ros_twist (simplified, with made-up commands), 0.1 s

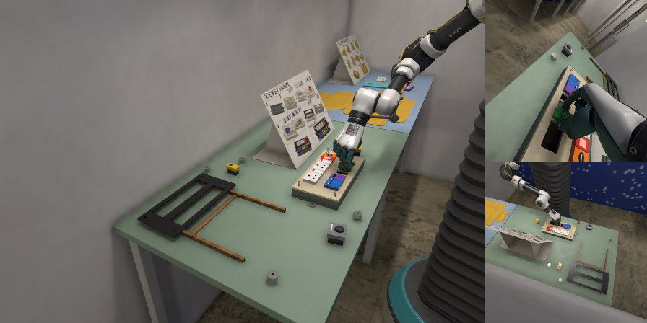R 329 -415 58, 3 -11 -99, 96 26 0, 10, tips 18 29 124, 20 62 125, 7 45 63, -11 43 56, -22 42 51. Base. Camera 1183 75 599, -55 -68 -48, -76 65 -4

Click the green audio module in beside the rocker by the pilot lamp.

twist: {linear: {x: -0.001, y: 0.000, z: -0.011}, angular: {x: 0.00, y: 0.00, z: 0.00}}
gripper: {position: 0.000}
thumb: {thumb_x: 0.000, thumb_y: 0.000, thumb_z: 0.000}
index: {index_x: 0.000, index_y: 0.000, index_z: 0.000}
middle: {middle_x: 0.000, middle_y: 0.000, middle_z: 0.000}
ring: {ring_x: 0.000, ring_y: 0.000, ring_z: 0.000}
little: {little_x: 0.000, little_y: 0.000, little_z: 0.000}
cmd_vel: {linear: {x: 0.000, y: 0.000}, angular: {z: 0.00}}
